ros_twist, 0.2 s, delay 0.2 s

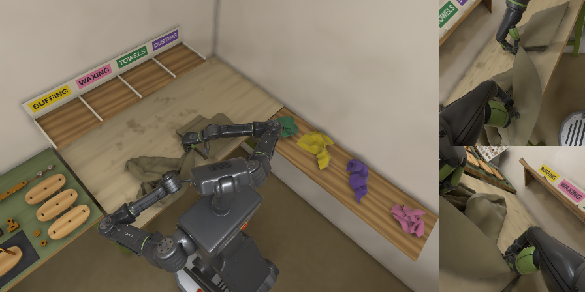R 448 -211 69, 14 11 -98, 78 60 18, 0, tips 15 40 124, 22 50 126, 5 50 127, -13 47 122, -28 85 110. L 322 -25 82, -8 5 -100, -84 53 9, 0, tips 16 -36 125, 22 -49 125, 9 -53 126, -12 -47 121, -28 -49 109. Base. Camera -154 280 1318, 33 -43 -84, -72 -69 7

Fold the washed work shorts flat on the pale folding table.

right_twist: {linear: {x: 0.000, y: 0.000, z: 0.000}, angular: {x: 0.00, y: 0.00, z: 0.00}}
right_gripper: {position: 0.054}
right_thumb: {thumb_x: 0.003, thumb_y: -0.072, thumb_z: -0.006}
right_index: {index_x: -0.006, index_y: 0.028, index_z: -0.007}
right_middle: {middle_x: 0.002, middle_y: 0.010, middle_z: -0.002}
right_ring: {ring_x: -0.001, ring_y: 0.031, ring_z: -0.002}
right_little: {little_x: 0.000, little_y: 0.000, little_z: 0.000}
left_twist: {linear: {x: 0.000, y: 0.000, z: 0.000}, angular: {x: 0.00, y: 0.00, z: 0.00}}
left_gripper: {position: 0.000}
left_thumb: {thumb_x: 0.000, thumb_y: 0.000, thumb_z: 0.000}
left_index: {index_x: 0.000, index_y: 0.000, index_z: 0.000}
left_middle: {middle_x: 0.000, middle_y: 0.000, middle_z: 0.000}
left_ring: {ring_x: 0.000, ring_y: 0.000, ring_z: 0.000}
left_little: {little_x: 0.000, little_y: 0.000, little_z: 0.000}
cmd_vel: {linear: {x: 0.000, y: 0.000}, angular: {z: 0.00}}
